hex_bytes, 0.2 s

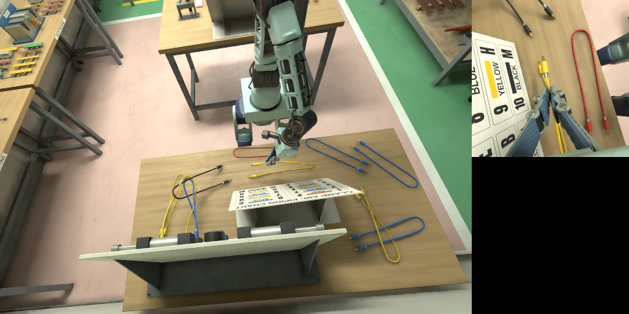R 49 856 406, -34 94 -2, -8 -1 100, 5. Base. Camera 967, -10 89 45, 99 11 0

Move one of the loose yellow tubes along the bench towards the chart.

7F581981B80C7E4805FFF800800800
